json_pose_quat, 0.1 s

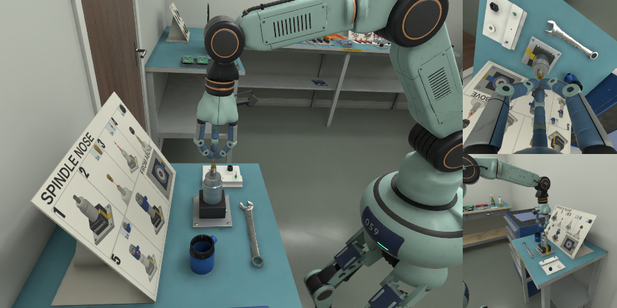R 542 -149 194, 2 -2 -100, 32 95 -1, 4, tips 0 -11 146, 8 4 146, -9 5 146. Camera 735 379 553, -34 -77 -54, -93 37 7
{"arm": {"position": [0.542, -0.149, 0.194], "rotation": [0.013, 0.160, 0.987, -0.006], "gripper": 0.004, "thumb": [0.000, -0.011, 0.146], "index": [0.008, 0.004, 0.146], "middle": [-0.009, 0.005, 0.146]}}

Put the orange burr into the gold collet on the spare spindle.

{"arm": {"position": [0.541, -0.147, 0.186], "rotation": [0.028, 0.160, 0.987, -0.016], "gripper": 0.000, "thumb": [0.000, -0.009, 0.145], "index": [0.006, 0.002, 0.145], "middle": [-0.006, 0.002, 0.144]}}
